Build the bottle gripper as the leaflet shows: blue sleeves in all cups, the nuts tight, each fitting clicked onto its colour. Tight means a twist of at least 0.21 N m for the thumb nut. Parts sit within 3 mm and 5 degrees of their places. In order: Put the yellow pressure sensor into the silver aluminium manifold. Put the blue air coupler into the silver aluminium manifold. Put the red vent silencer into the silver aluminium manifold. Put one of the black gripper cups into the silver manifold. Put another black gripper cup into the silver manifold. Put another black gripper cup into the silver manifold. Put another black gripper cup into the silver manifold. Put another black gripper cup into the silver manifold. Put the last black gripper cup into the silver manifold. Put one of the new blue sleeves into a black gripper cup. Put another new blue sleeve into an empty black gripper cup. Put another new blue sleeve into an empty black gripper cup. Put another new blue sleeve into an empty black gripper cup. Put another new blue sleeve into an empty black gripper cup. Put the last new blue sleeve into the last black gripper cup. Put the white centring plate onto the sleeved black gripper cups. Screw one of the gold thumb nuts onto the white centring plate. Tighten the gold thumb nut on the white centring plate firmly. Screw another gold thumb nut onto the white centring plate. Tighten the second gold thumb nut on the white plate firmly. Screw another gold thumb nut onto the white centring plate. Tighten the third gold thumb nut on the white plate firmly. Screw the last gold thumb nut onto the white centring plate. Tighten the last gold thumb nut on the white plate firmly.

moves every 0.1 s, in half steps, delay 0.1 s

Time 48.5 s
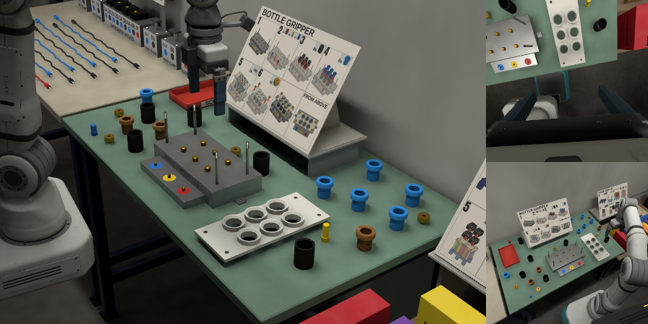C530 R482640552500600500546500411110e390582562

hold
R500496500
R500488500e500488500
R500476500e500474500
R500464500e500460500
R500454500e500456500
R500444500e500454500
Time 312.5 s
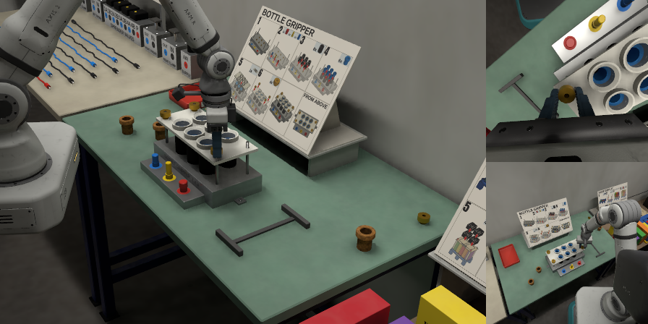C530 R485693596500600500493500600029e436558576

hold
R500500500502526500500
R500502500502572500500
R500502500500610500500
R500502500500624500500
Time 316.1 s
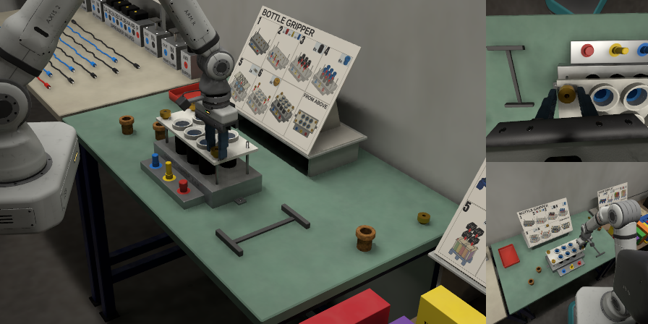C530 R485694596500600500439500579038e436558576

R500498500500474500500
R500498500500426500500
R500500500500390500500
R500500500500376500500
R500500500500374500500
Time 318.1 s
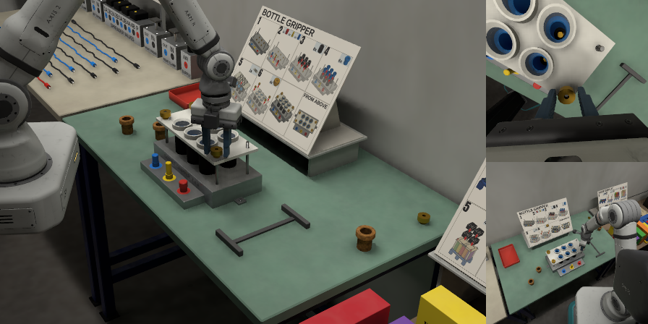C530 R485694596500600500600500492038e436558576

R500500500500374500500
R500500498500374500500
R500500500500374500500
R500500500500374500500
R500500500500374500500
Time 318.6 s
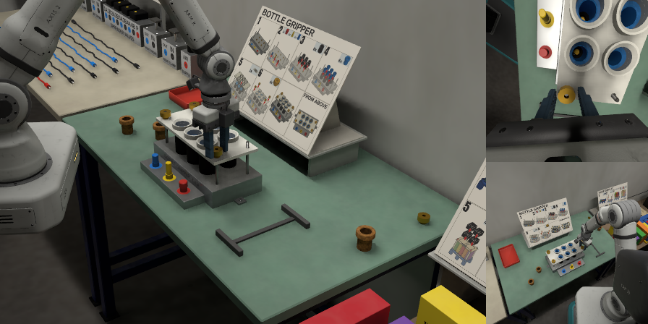C530 R485694596500600500552500586038e436558576

R500500500502374500500
R500498500502400500463
R500498500500446500500
hold
R500500500
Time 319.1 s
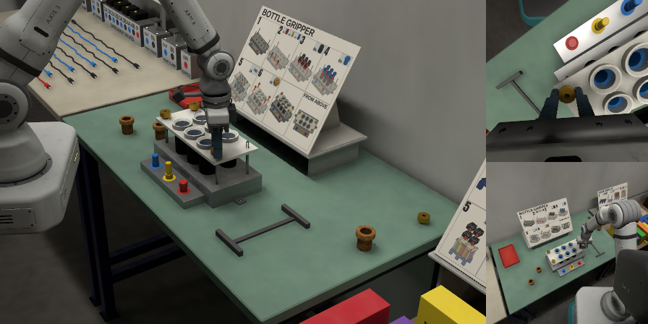C530 R485694596500600500486500599029e436558576

hold
hold
R500500500500526500500
R500500500500574500500
R500500500500612500500
R500500500500624500500
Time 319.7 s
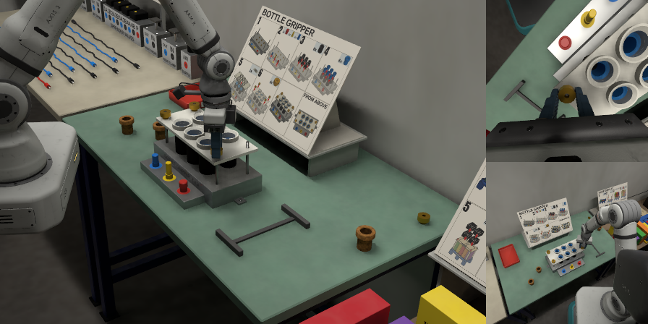C530 R485694596500600500529500596029e436558576

R500500500500626500500
R500500502500626500500
R500500502500626500500
R500500502500626500500
R500500502500626500500
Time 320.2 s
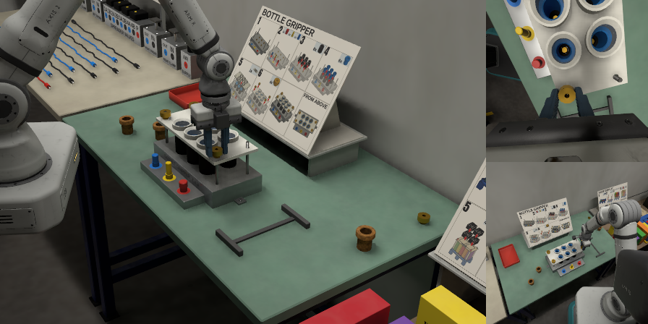C530 R485694596500600500599500517029e436558576

R500500502500626500500
R500500502500628500500
R500500502500628500500
R502500502500626500500
R502500502500626500500
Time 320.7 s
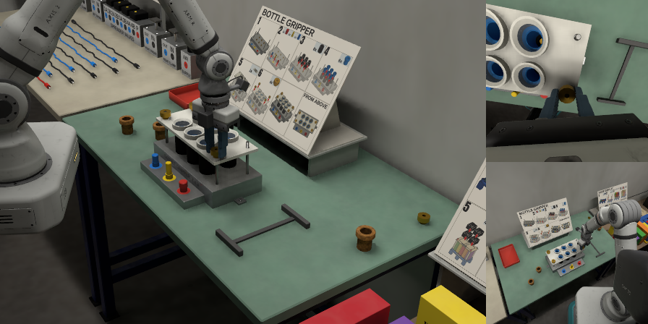C530 R485694596500600500559500419029e436558576

R502500502500626500500
R502500502500626500500
R502500502500626500500
R502500502500626500500
R502500500500626500500
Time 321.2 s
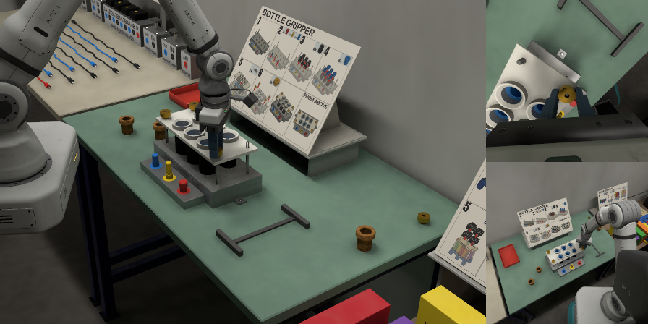C530 R485694596500600500454500411029e436558576

R502500500500628500500
R502500500500628500500
R502500500500626500500
R502500500500626500500
R502500500500626500500
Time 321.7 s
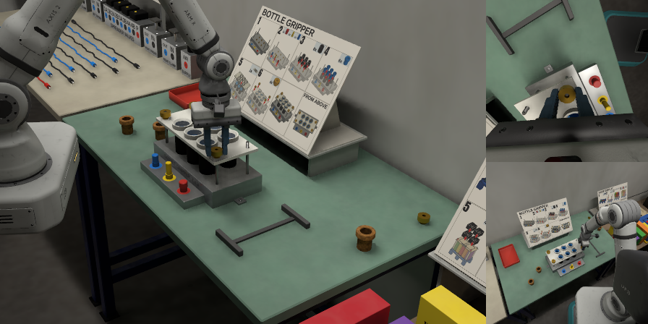C530 R485694596500600500400500501029e436558576

R502500500500626500500
R500502500500626500500
R500500500500600500500
R500500500500554500500
hold
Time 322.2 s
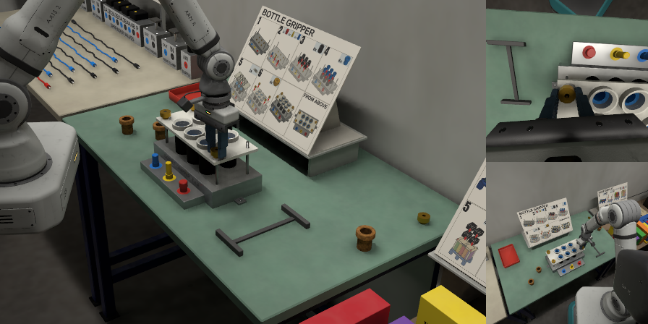C530 R485694596500600500438500579029e436558576

hold
hold
R500500500500500500514
R500500500500500500509
hold
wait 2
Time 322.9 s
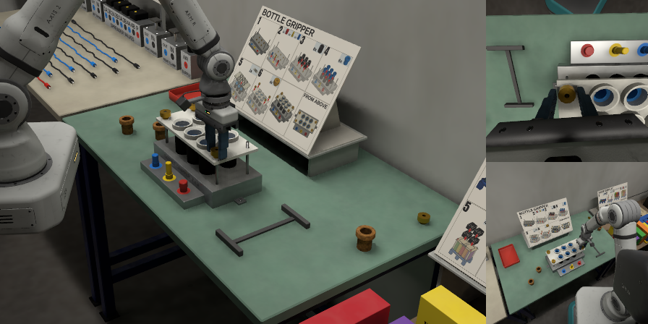C530 R485694596500600500439500579038e437558576

hold
R500500500500474500500
R500500500500426500500
R500500500500390500500
R500500500500376500500
R500500500500374500500
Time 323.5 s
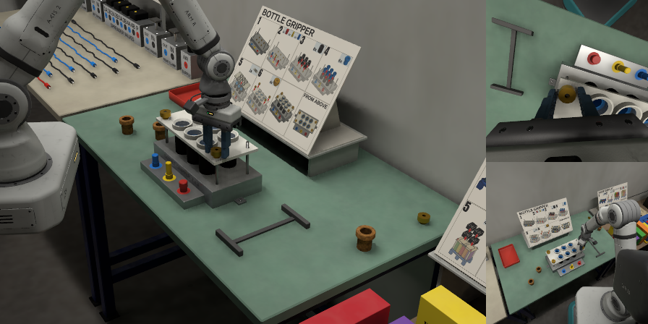C530 R485694596500600500407500536038e437558576

R498500500500374500500
R498500498500374500500
R500498498500374500500
R500498500500374500500
R500500500500372500500
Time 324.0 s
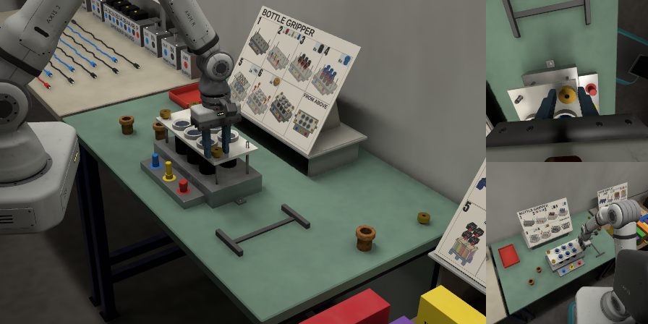C530 R485694596500600500426500433038e436558576

R500500500500372500500
R500500500500374500500
R500500500500374500500
R500500500500374500500
R500500500500374500500
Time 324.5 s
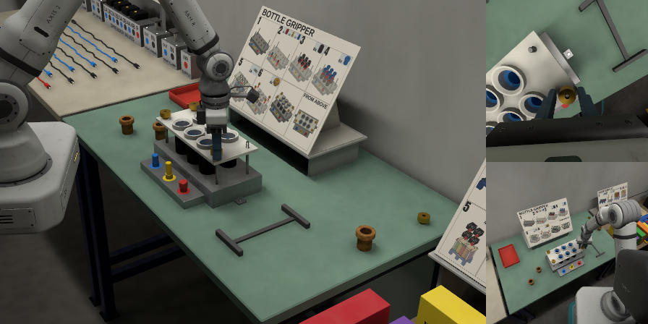C530 R485694596500600500527500404038e436558576

R500500500500374500500
R500500500500374500500
R500498500500374500500
R500498500500374500500
R500500500500374498500
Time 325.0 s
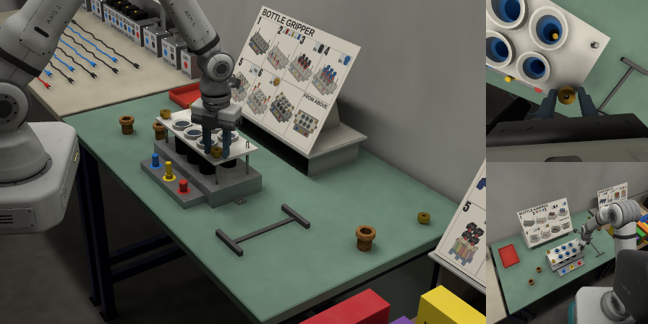C530 R485694596500600500598500481038e437558576

R500500500500374498500
R498500500500372500500
R500498500500372500500
R500500498500374500500
R500500498500374498500
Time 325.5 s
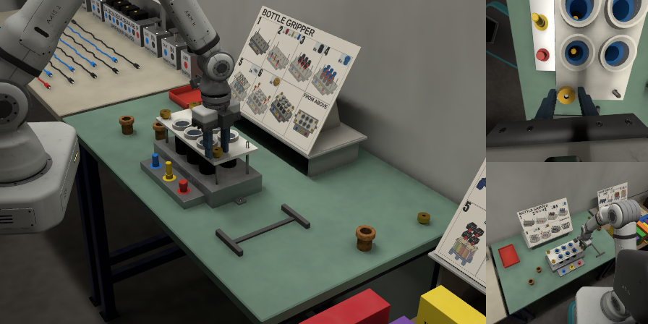C530 R485694596500600500560500580038e437558576

R500500500500374500500
R500500500500400500463
R500500500500448500500
hold
hold
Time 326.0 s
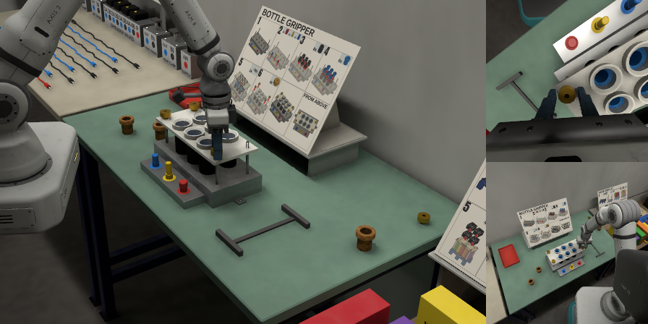C530 R485694596500600500486500599031e437558576

hold
hold
R500498500500526500500
R500500500500574500500
R500500500500610500500
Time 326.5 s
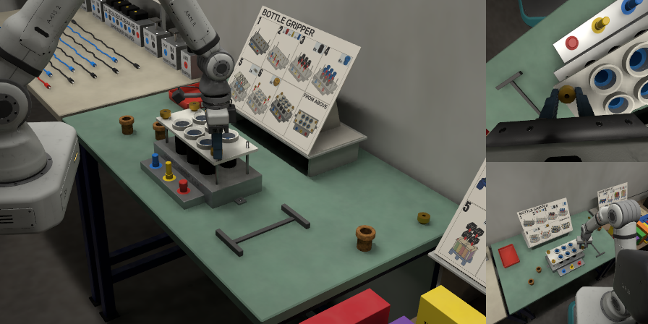C530 R485694596500600500499500600029e437558576

R500500500500624500500
R500500500500626500500
R500500502500626500500
R500500502500626500500
R500500502500626500500
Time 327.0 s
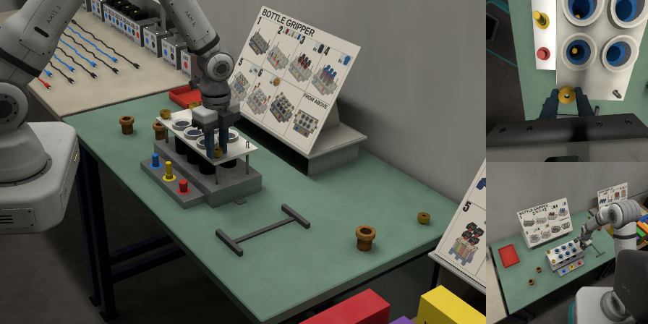C530 R485694596500600500588500548029e437558576

R500500502500626500500
R500500502500628500500
R500500502500628500500
R500500502500626500500
R502500502500626500500
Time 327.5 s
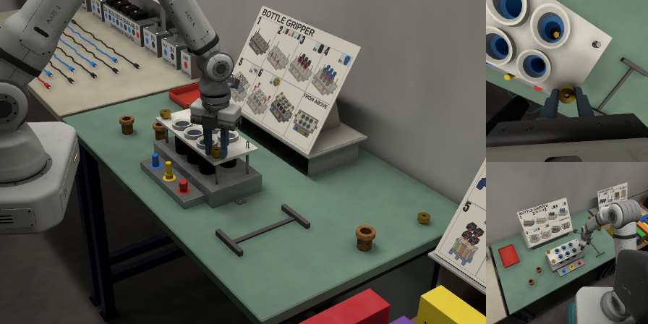C530 R485694596500600500582500443029e437558576

R502500502500626500500
R502500502500626500500
R502500502500626500500
R502500502500626500500
R502500502500626500500
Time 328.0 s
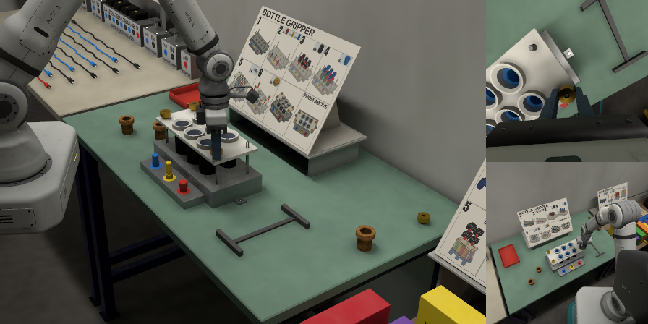C530 R485694596500600500486500401029e437558576

R502500500500628500500
R502500500500628500500
R502500500500626500500
R502500500500626500500
R502500500500626500500
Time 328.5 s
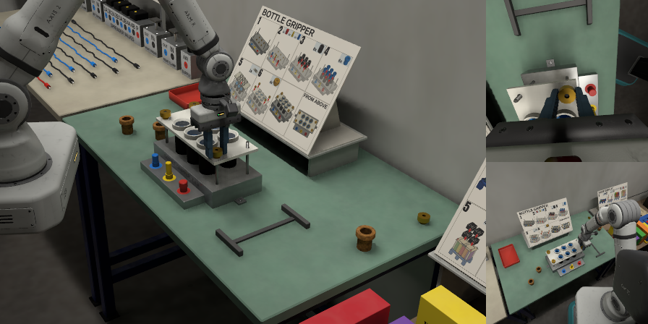C530 R485694596500600500405500468029e437558576

R502500500500626500500
R502500500500626500500
R500500500500626500500
R500500500500600500500
R500500500500554500500
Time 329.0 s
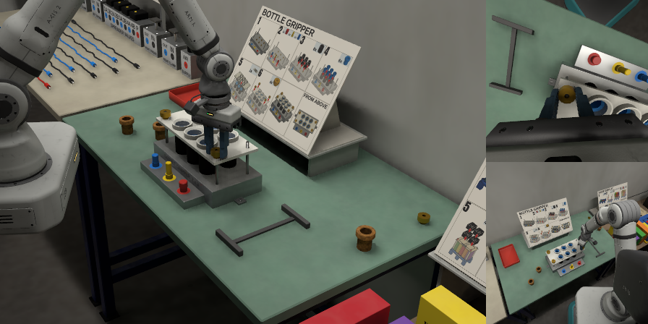C530 R485695596500600500428500570029e437559576

hold
hold
hold
R500500500500500500515
R500500500500500500509
hold
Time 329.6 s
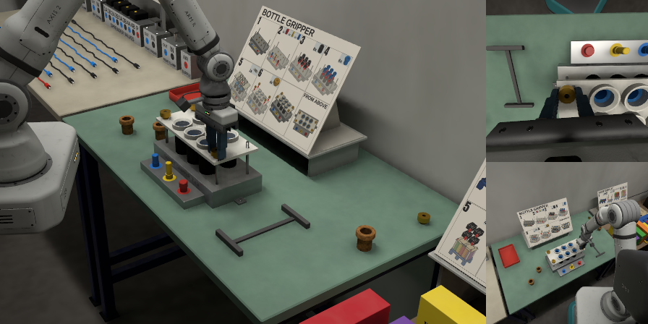C530 R485695596500600500439500579031e437559576

hold
R500498500500474500500
R500498500500426500500
R500498500500388500500
R500500498500376500500
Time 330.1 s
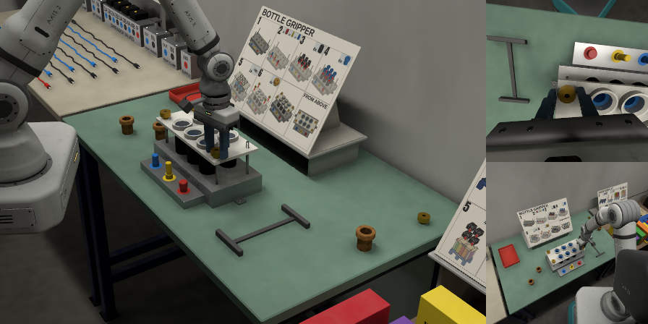C530 R485694596500600500417500555038e437558576

R498500498500374500500
R500500500500374500500
R500500502500374500500
R500500500500374500500
R500500500500374500500
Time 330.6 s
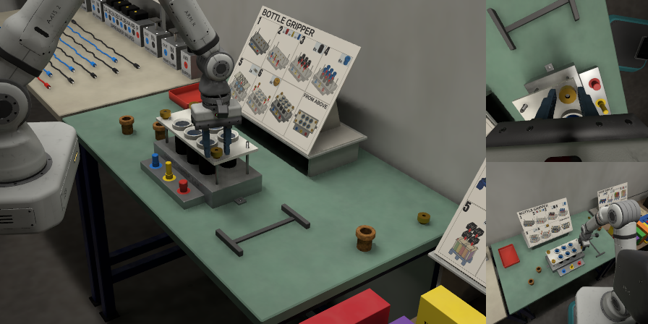C530 R485694596500600500413500451038e437558576

R500498500500374500500
R500498500500374500500
R500498500500374500500
R500500498500374500500
R500500500500372500500
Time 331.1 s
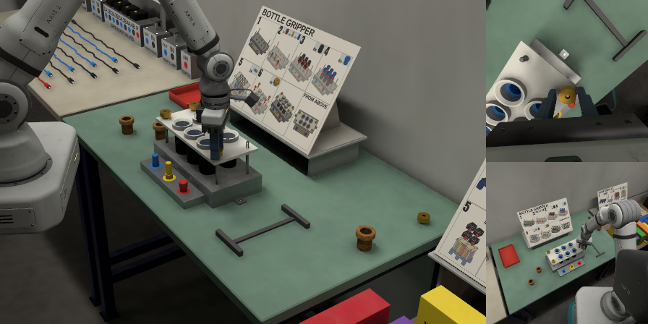C530 R485694596500600500505500400038e437558576

R498500500500372500500
R500500500500374500500
R500500500500374500500
R500500500500374498500
R498498500500374498500
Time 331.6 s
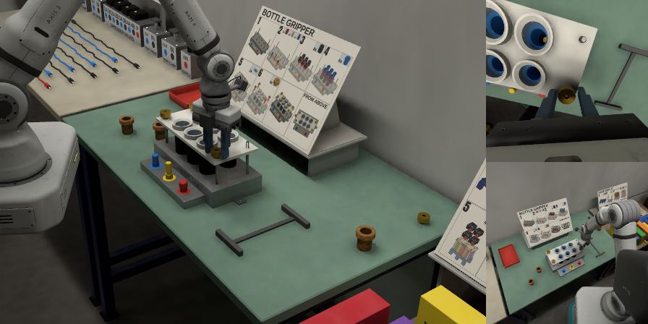C530 R485694596500600500592501460038e437559576

R498498500500374500500
R500498500500374500500
R502500500500374500500
R500500498500374498500
R500500498500374498500
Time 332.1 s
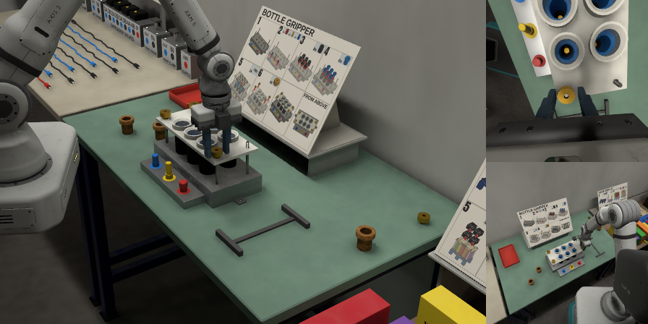C530 R485694596500600500577500564038e437558576

R500500500500374500500
R500498500500374500500
R500500500500400500463
R498500500500446500500
R500500500
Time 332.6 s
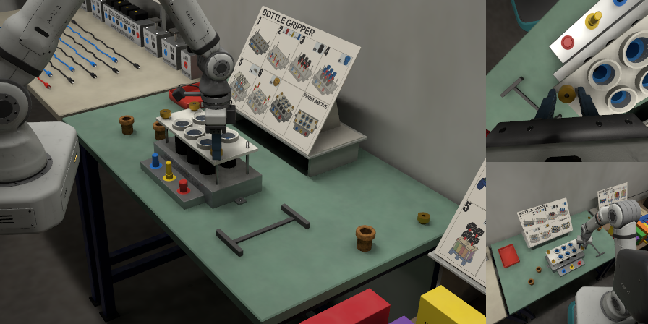C530 R485694596500600500489500599036e437558576

hold
hold
hold
R500498500500526500500
R500498500500574500500
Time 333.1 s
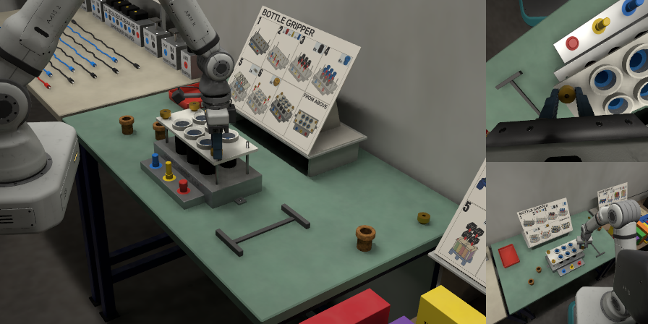C530 R485694596500600500492500600029e437558576

R500500500500612500500
R500500500500624500500
R500500500500626500500
R500500500500626500500
R500500502500626500500
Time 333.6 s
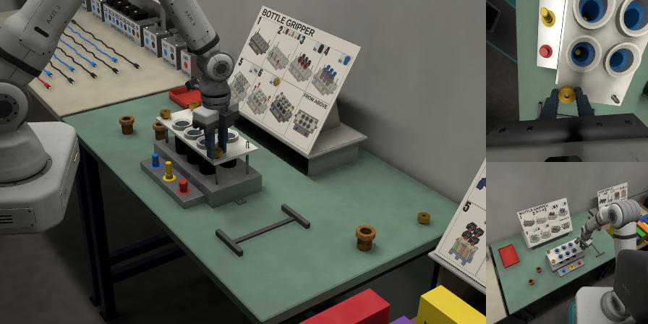C530 R485694596500600500582500557029e437558576

R500500502500626500500
R500500502500626500500
R500500502500626500500
R500500502500628500500
R500500502500628500500
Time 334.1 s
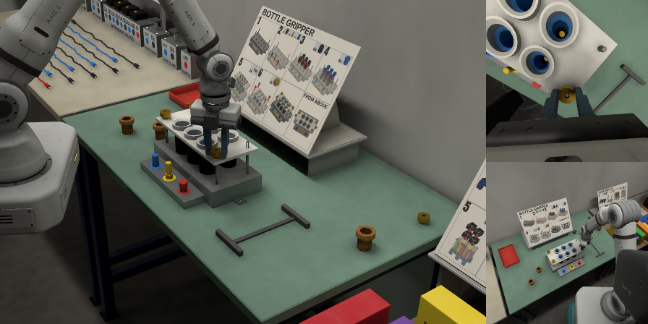C530 R485694596500600500588500452029e437558576

R502500502500626500500
R502500502500626500500
R502500502500626500500
R502500502500626500500
R502500502500626500500
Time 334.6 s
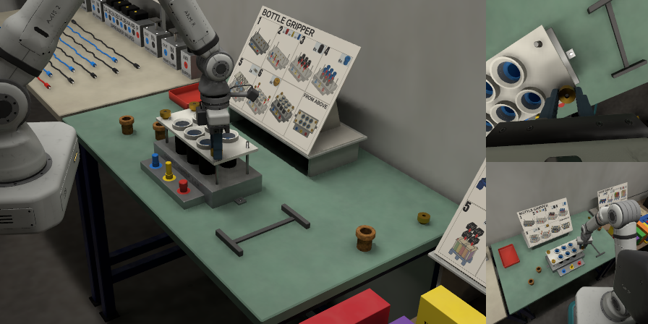C530 R485694596500600500497500400029e437558576

R502500500500626500500
R502500500500626500500
R502500500500628500500
R502500500500628500500
R502500500500626500500
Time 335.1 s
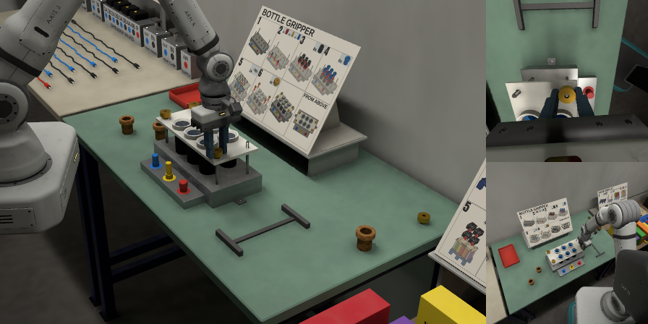C530 R485694596500600500409500459029e437558576

R502500500500626500500
R502500500500626500500
R500500500500626500500
R500500500500626500500
R500500500500600500500
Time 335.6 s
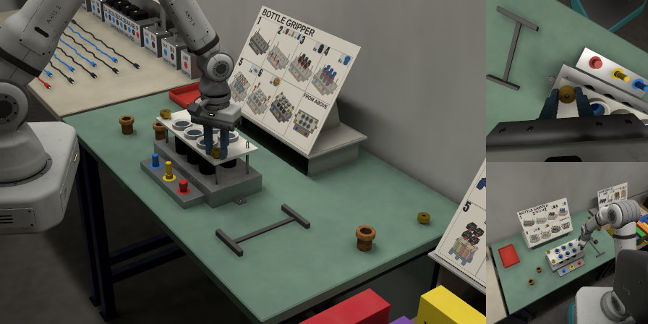C530 R485695596500600500422500562029e437559576

R500500500500554500500
hold
hold
hold
R500500500500500500515
R500500500500500500509
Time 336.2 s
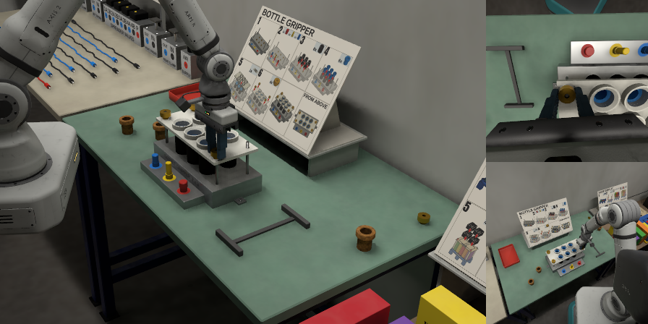C530 R485695596500600500439500579029e437559576

hold
hold
R500498500500474500500
R500498500500428500500
R500500500500390500500
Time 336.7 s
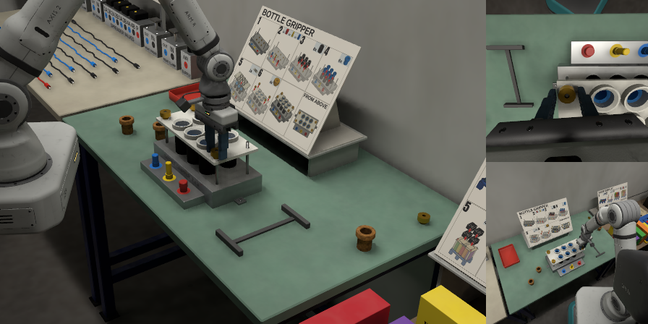C530 R485694596500600500430500571038e437558576

R500500500500378500500
R500500500500376500500
R500498500500376500500
R500500500500374500500
R500500500500376500500
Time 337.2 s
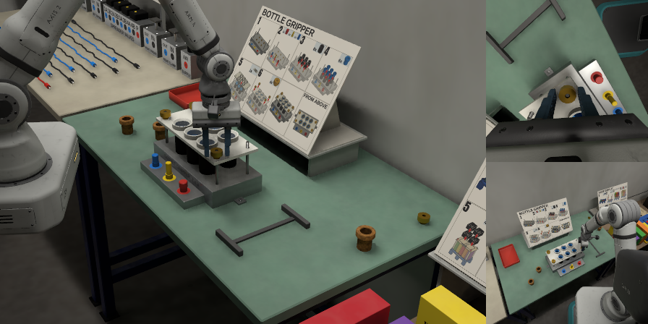C530 R485694596500600500404500473038e437558576

R500500500500376500500
R500500500500376500500
R500500500500376500500
R500500500500376500500
R500498500500402500463
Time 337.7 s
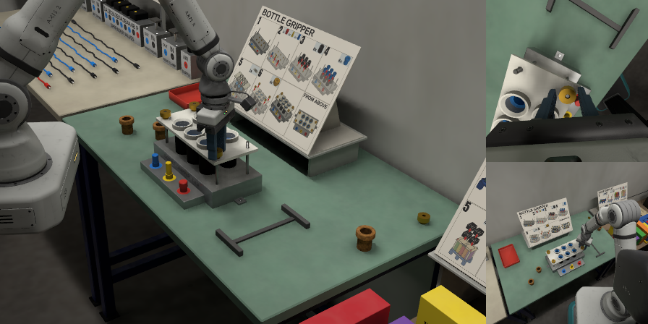C530 R485695596500600500480500402038e437559576

R498498498500448500500
R498500498500484500500
R500500500
hold
hold
